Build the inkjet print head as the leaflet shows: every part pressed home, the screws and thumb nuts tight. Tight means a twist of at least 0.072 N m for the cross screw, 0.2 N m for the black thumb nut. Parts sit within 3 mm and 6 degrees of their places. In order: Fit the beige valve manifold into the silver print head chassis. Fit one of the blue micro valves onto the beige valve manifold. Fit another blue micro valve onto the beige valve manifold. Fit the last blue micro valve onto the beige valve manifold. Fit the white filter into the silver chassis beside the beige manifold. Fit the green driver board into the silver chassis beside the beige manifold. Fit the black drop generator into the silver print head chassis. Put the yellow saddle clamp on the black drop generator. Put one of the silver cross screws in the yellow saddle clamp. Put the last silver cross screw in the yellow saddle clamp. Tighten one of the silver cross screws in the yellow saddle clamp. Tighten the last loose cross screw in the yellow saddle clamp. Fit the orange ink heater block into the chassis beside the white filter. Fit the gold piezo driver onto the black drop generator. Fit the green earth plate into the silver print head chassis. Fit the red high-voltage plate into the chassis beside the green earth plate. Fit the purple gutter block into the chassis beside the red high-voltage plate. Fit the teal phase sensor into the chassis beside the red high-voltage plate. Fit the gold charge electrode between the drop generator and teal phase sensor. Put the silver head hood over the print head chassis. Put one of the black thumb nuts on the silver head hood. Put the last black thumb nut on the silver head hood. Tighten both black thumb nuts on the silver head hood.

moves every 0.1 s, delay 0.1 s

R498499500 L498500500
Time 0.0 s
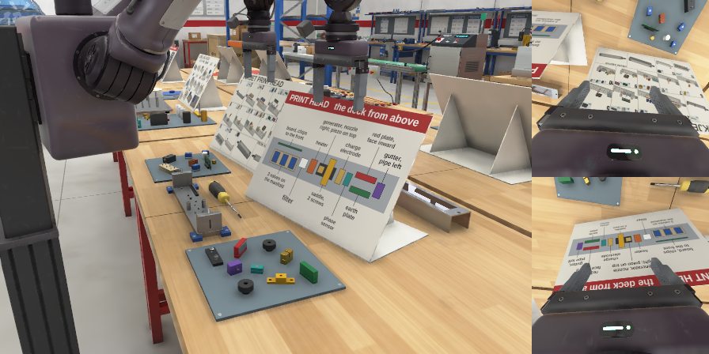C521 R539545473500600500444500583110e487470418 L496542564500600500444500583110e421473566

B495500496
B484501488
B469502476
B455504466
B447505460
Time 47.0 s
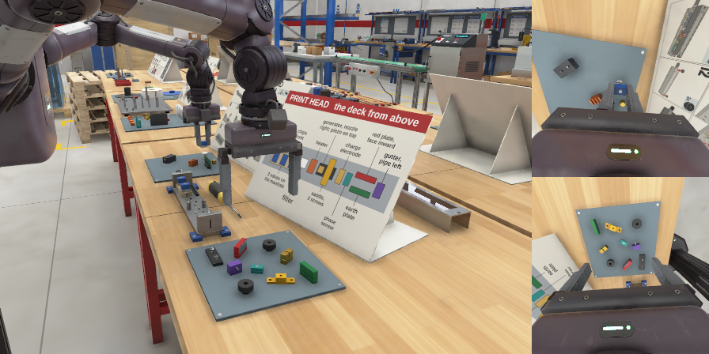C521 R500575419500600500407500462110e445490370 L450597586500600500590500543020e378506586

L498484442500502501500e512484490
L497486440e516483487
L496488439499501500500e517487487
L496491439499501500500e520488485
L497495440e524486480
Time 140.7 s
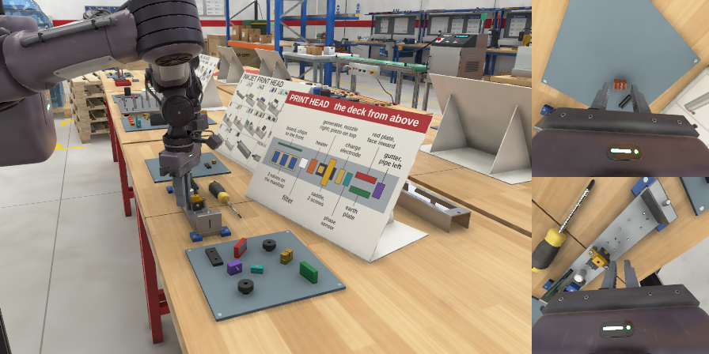C521 R455602476500600500474500403013e466505408 L444603571500600500559500581038e377506587

R496499508
R489500506
R485500507
R484500507
R488500502
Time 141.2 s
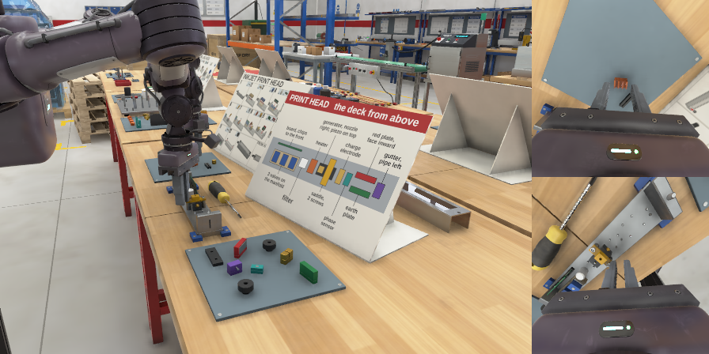C521 R453602478500600499474499403012e466505411 L444603570500600500559500581038e377506587

R494500496
R508500490
R519499491
R516499498
R507500506
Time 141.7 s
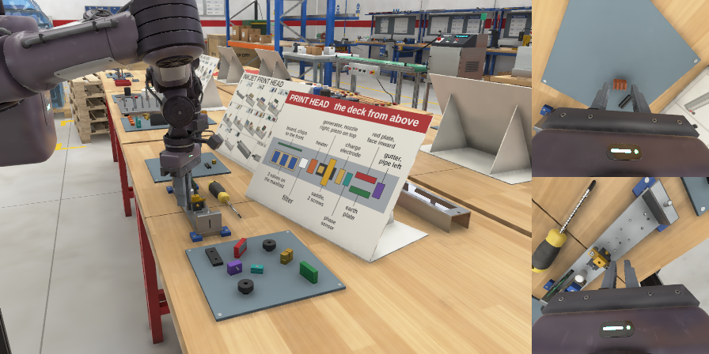C521 R456602476500600500474500403013e466506408 L444603571500600500559500581038e377506587

R496500508
R489499507e500497509
R485499508
R484499507
R487499501
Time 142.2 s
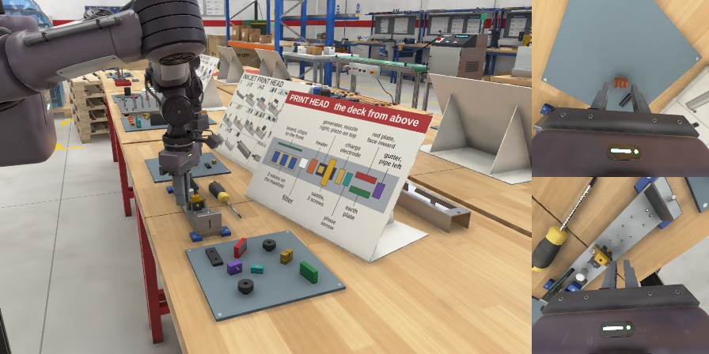C521 R453602478500600499474499403012e466505412 L444603570500600500559500581038e377506587

R494499495
R508499491
R519500492
R516500498
R506499506
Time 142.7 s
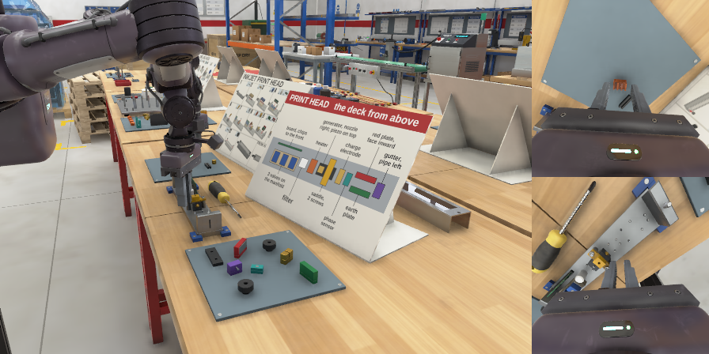C521 R456602476500600500474500403013e466505409 L444603571500600500559500581038e377506587

R495499508
R488499506
R483499507
R484499507
R488499501
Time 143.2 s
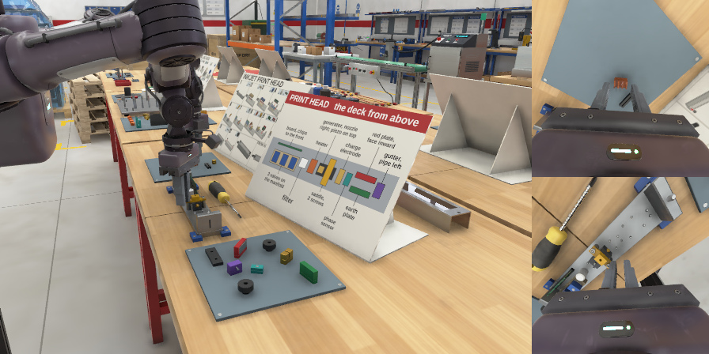C521 R453602478500600499474499403012e466505411 L444603571500600500559500581038e377506587

R494498495
R507498490
R517499491
R515499499
R506499507
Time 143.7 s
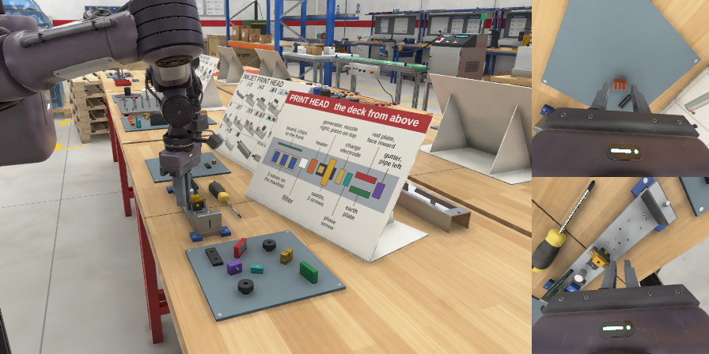C521 R456602476500600500474500403013e466506408 L444603571500600500559500581038e377506587

R495499508
R488500506
R485500506e499498510
R485500506
R489500500
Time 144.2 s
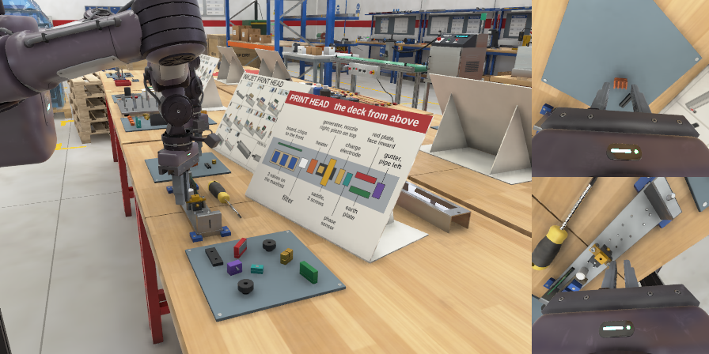C521 R453602478500600499474499403012e466505411 L444603571500600500559500581038e377506587

R494500495
R507500490
R517500491
R515500498
R506499507
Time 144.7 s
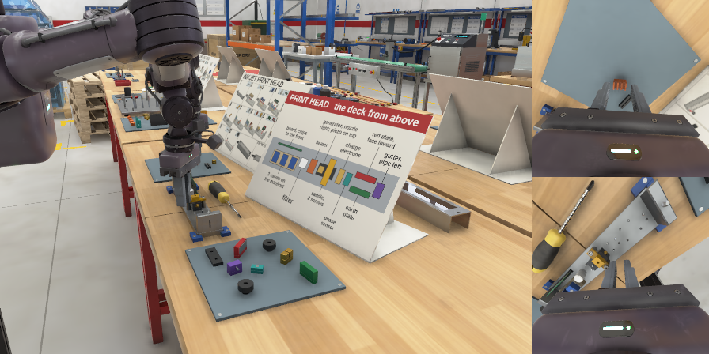C521 R456602476500600500474500403013e466505408 L444603571500600500559500581038e377506587

R495499509
R489499506
R485500507
R484499507
R486499502
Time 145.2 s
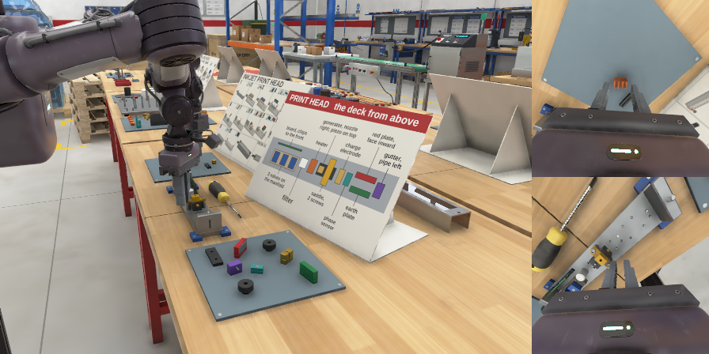C521 R453602478501600499474499404012e466505411 L444603570500600500559500581038e377506587

R492499496
R506500491
R518500492
R516500499
R507500506
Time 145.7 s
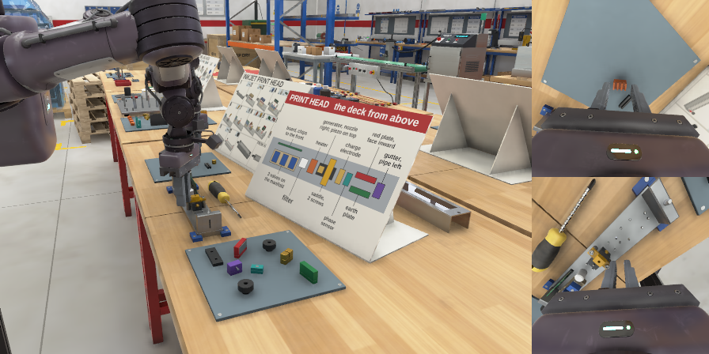C521 R455602476500600500474500403013e466506409 L444603571500600500559500581038e377506587

R498499507
R493499506
R489499506
R486500507
R488500507
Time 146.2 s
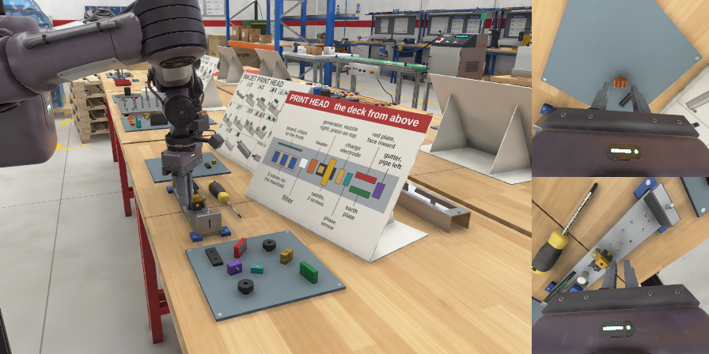C521 R455602477501600499473499404012e466506411 L444603570500600500559500581038e377506587

R491500506
hold
hold
hold
hold
R489499503
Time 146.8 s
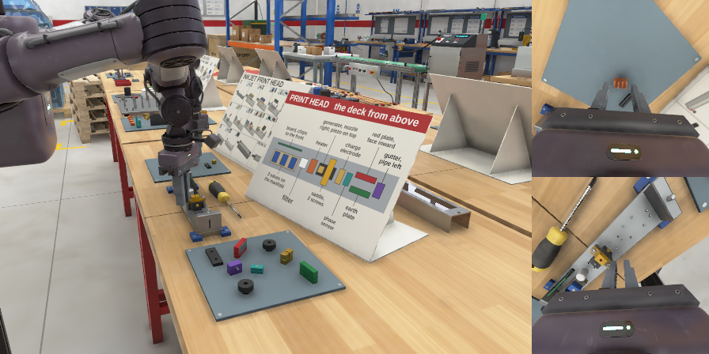C521 R454602477501600499473499404012e466506412 L444603571500600500559500581038e377506587

R484499502501497501500e500498502
R486499506501486501500e499496508
R493499510501473501500e498495513
R500499505500460500500
R506499498500451500500
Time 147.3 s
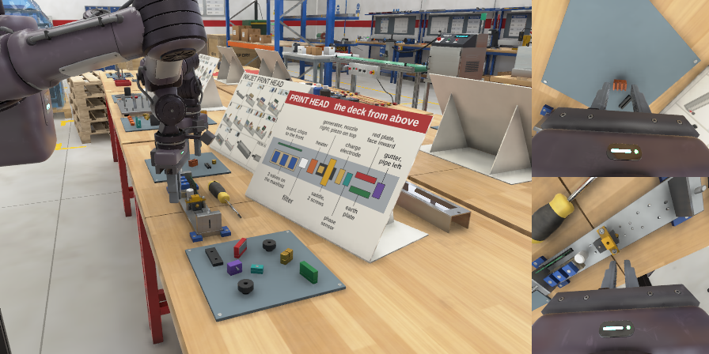C521 R449602481500600500503500400013e466504415 L443603571500600500559500581038e377506587

R508499495501448500500
R508499495501452500500e497490497
R507499499500466500500e497491503
R506500503500481500500
R505500503500492500500
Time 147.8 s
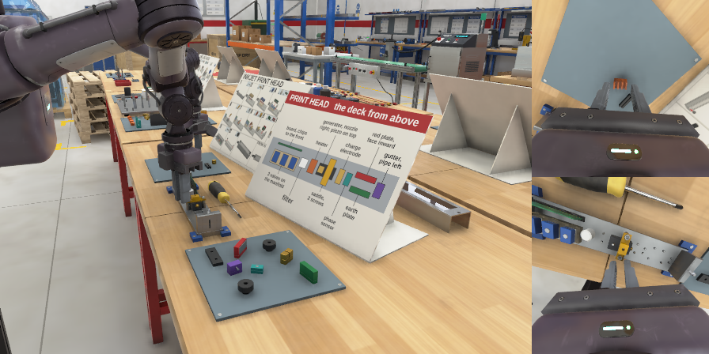C521 R453602480500600500573500432013e464499415 L444603571500600500559500581038e377506587

R504500502500498500487
hold
hold
hold
R499500499500503500500
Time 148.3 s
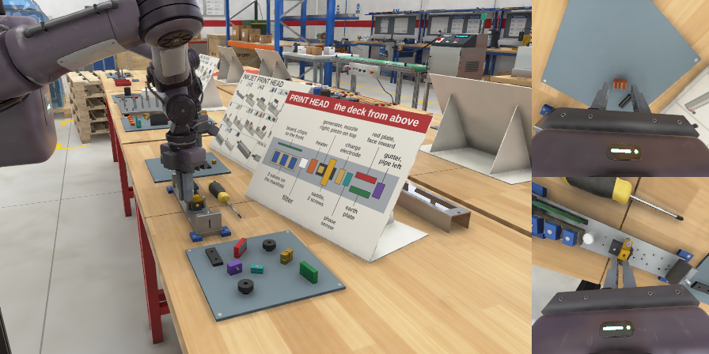C521 R455602481500600500576500435007e464499416 L444603571500600500559500581038e377506587

R498500500500518500500
R498500500500533500500
R498500501500540500500
R498499501500542500500
R498500501500542500500e502507501
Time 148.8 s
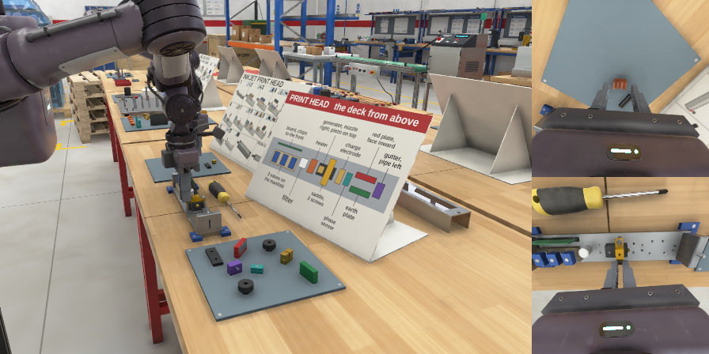C521 R454602482500600499536499407007e465502416 L444603571500600500559500581038e377506587

R499500501501539500500
R499500500501524500500
hold
hold
hold
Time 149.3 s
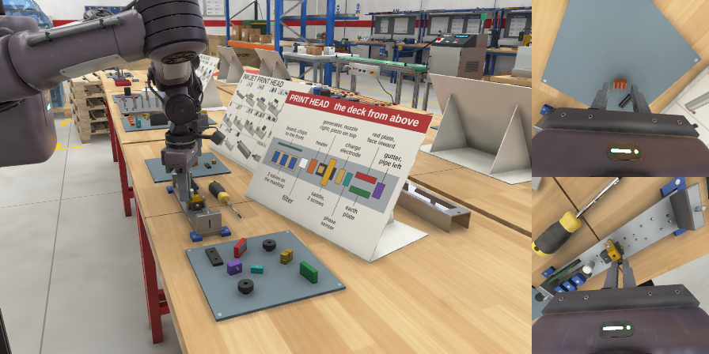C521 R454602482500600500492500400007e466505415 L444603571500600500559500581038e377506587

hold
R499500499500500500514
R499500499500500500506
hold
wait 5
R500499498500478500500
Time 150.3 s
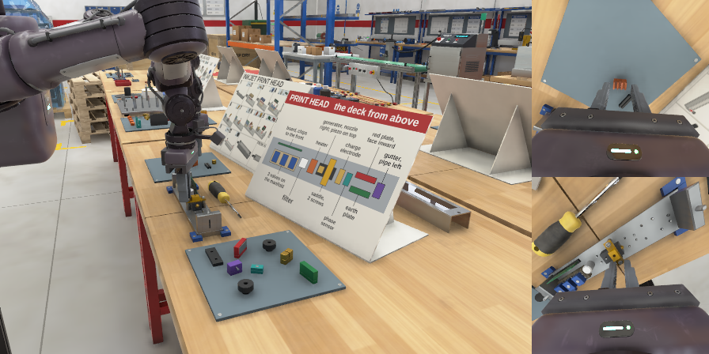C521 R454602483500600500491500400013e466505415 L444603571500600500559500581038e377506587

R501499497500455500500
R501499497500447499500e497488503
R501499497500449499487
R500499497500468500500
hold
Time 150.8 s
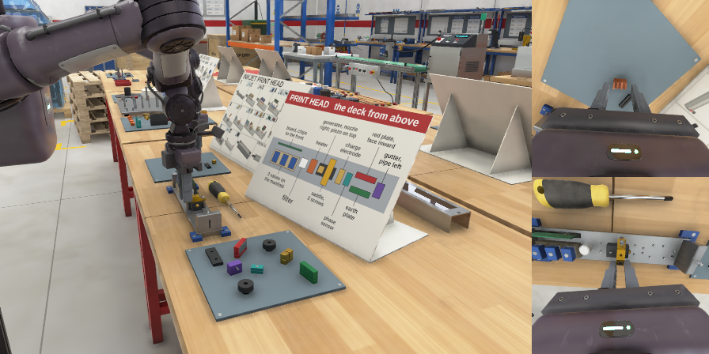C521 R455602482501600500560499420013e465500416 L444603571500600500559500581038e377506587

hold
hold
hold
R499500499500503500500
R499500499500517500500
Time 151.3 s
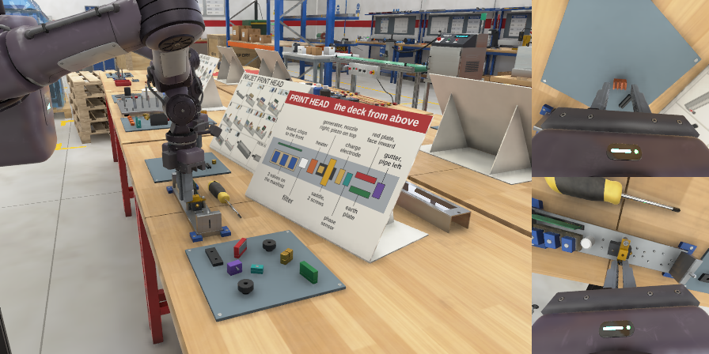C521 R455602482500600500567500426007e465500416 L444603571500600500559500581038e377506587

R498499500500533500500
R498500500500540500500e502507500
R499500500500539500500
R499500499500524500500
R500500499500508500500
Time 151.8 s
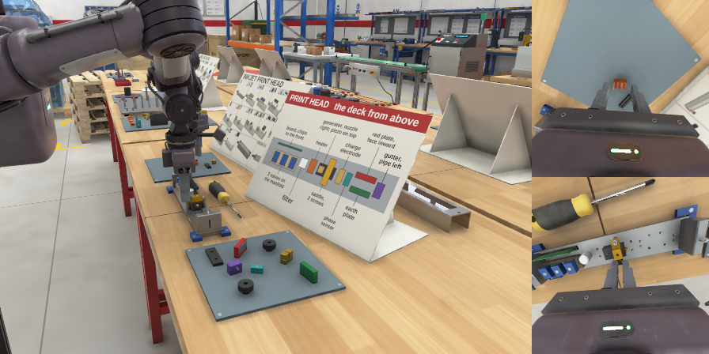C521 R454602482500600500518500402007e466503415 L444603571500600500559500581038e377506587

hold
hold
R500500498500500499514
R500500498500500499506
R500500498500500500500
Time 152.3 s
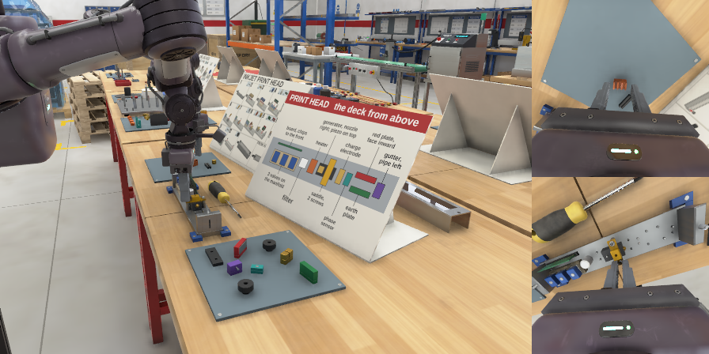C521 R454602482500600500510500401007e466504415 L444603571500600500559500581038e377506587

hold
hold
hold
hold
hold
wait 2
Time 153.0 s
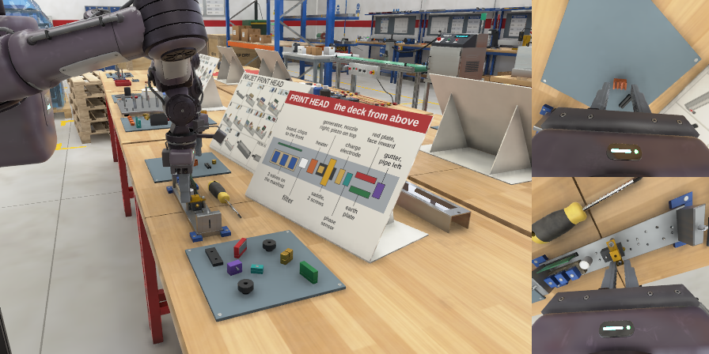C521 R454602482500600499510499401013e466504415 L444603571500600500559500581038e377506587

L499502498
L499506498
L499509498
L499510499
L499508499
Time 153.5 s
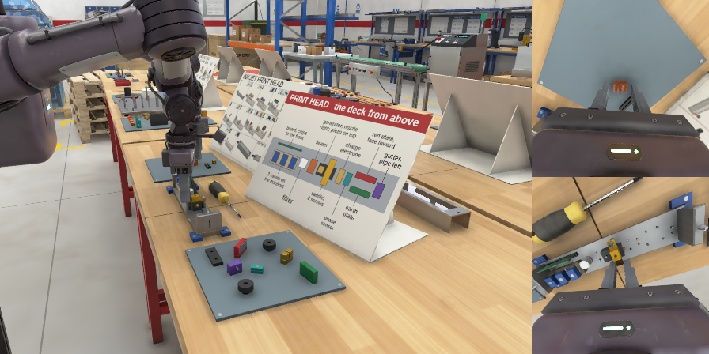C521 R454602482500600499511499401013e466504415 L444606571500600500559500581038e377507587

L499504499
L499501498
hold
L499499499
L499499499500500500462
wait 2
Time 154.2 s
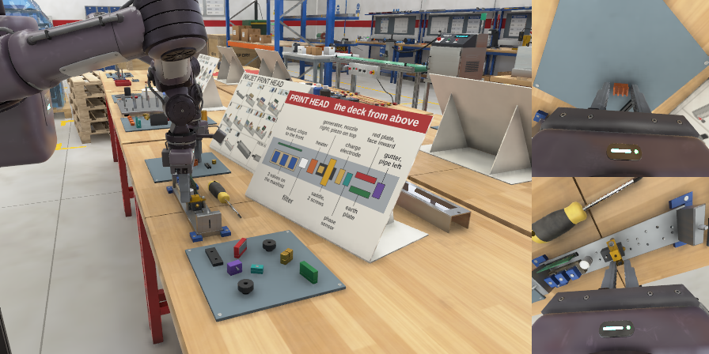C521 R454602482500600499511499401013e466504415 L443609571500600500559500581038e378509587

hold
hold
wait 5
L500499498
hold
hold
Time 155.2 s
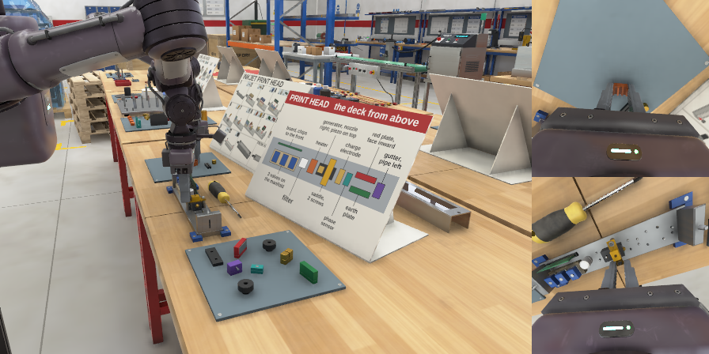C521 R454602482500600499511499401013e466504415 L444609571500600500559500581025e378509587

hold
R499492499 L500492497
R501484498500500500539 L500484494501501500500e503491497
R509479490500498500500 L502479481501504500500e508488494
R518479479501495500500 L505478465500508500500e514488491
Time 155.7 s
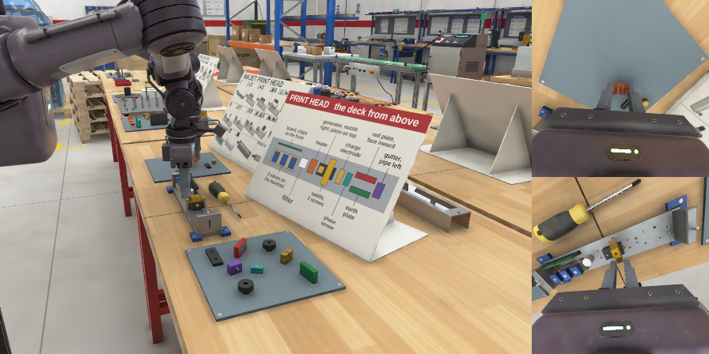C521 R455598482500600499511499401013e465502414 L444604569500600500560500580025e378507587

R530483465501493500500 L508479452500511500500e521489487
R539489456500492500500 L510481444500512500500e527489483
R542494453500492500500 L510485441500511500500e530490480
R542496454500492500500 L509488441500511500500
R542498454500492500500 L507490441499511500500
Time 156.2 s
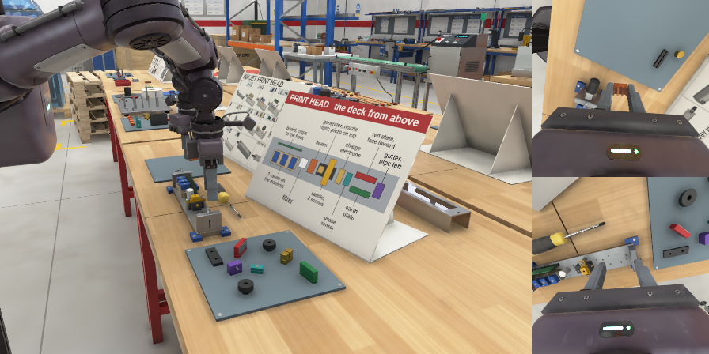C521 R474591461500600500524500403052e461498394 L449595541500600501575499566025e389500579

R542499454499492499500e491502476 L506493441499511500500
R541502454499492499500e492502481 L507496440499511500500
R541503455500492499500e494504486 L508500439500512500500
R543504454500492500500e496504490 L508505442500512500500
R544505453500492500500e499504496 L508510447499511500500
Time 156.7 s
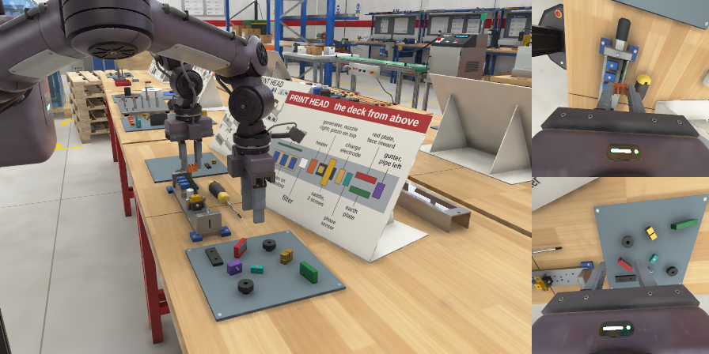C521 R498592436500600500539500408052e456500379 L454593508500600501588500548025e407498563

R540507456499492499500e502505501 L505517463499509500500
R535510461499492499500 L501521479500506499500
R527511471500493499500e507512505 L499517492499503499500
R519512479500494499500e507513505 L499511499
R510511487 L499506501
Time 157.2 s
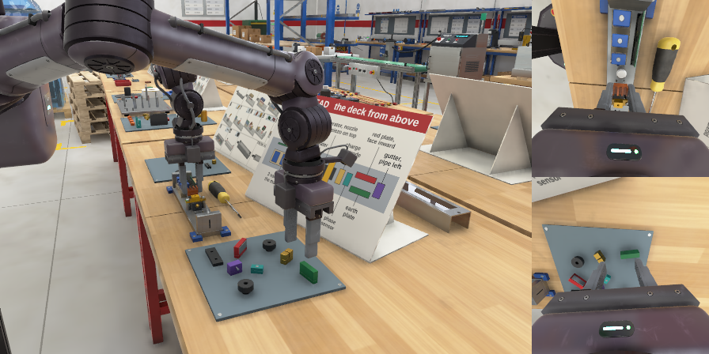C521 R518598414500600501551501414052e456504378 L456602493500600500593500537025e417503549

R504508493499499499500 L498503501
R501504497 L498501501
R499502500
R499501501500500500500
hold
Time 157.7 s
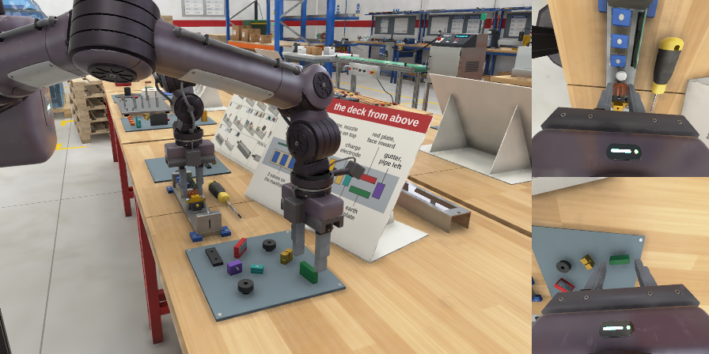C521 R520602411500600500553500415052e457507378 L456604493500600500593500537025e417504549

hold
hold
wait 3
R498498502 L498499502
R497498502
hold
